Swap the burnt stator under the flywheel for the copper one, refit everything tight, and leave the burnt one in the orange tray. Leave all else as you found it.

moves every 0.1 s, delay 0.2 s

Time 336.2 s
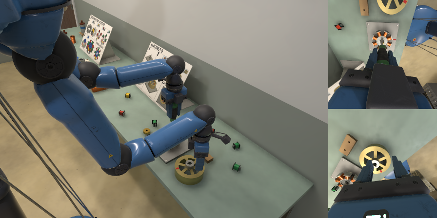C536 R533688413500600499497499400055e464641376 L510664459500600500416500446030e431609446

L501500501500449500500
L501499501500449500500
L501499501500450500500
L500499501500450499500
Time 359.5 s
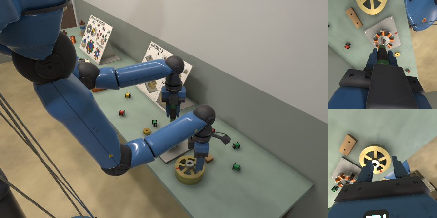C536 R533688413500600499497499400055e464641376 L509664459500600500400500491030e430610446

L501499500500449500500
L501500500500449500500
L501500500500450500500
L501499501500450499500
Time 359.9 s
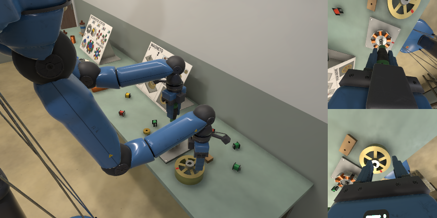C536 R533688413500600499497499400055e464641376 L510665459500600500435500424030e431609446

L501499501500449499500
L500499501500449500500
L500499501500450500500
L500499501500450500500
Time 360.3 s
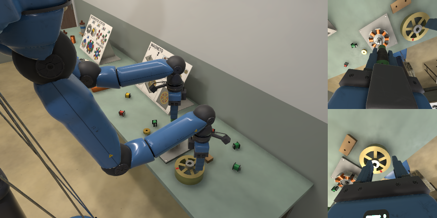C536 R533688413500600499497499400055e464641376 L510665459500600500517500401030e431608446

L499500501500450500500
L499500501500449500500
L499500502500449499500
L499499501500450499500
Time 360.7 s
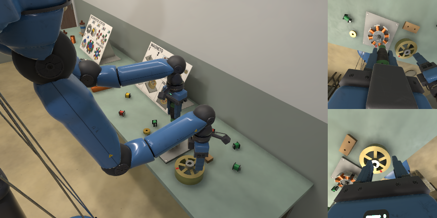C536 R533688413500600499497499400055e464641376 L510665460500600500574501433030e432608446

L498499501500450500500
L499499500500449500500
L499500500500452500500
L499504500500463500500
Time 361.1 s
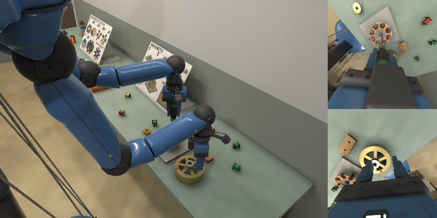C536 R533688413500600499497499400055e464641376 L510665460500600500600500504030e431608446

L499508500500477500500
L499506500500489500500
hold
hold
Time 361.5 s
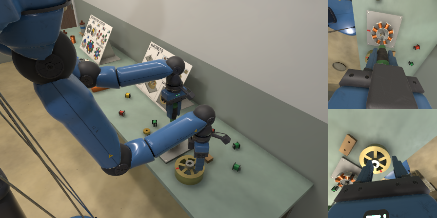C536 R533688413500600499497499400055e464641376 L510666460500600500582500557030e431608446

L499504500500500500500
hold
hold
L500504500500513500500
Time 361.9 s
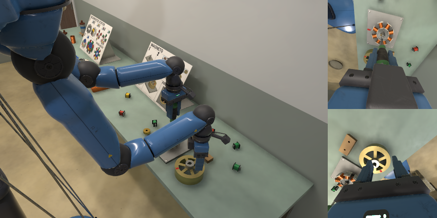C536 R533688413500600499497499400055e464641376 L509666460500600500580500560030e431609446

L500504500500526500500
L500504500500531500500
L500504500500532501500
L500504500500533501500
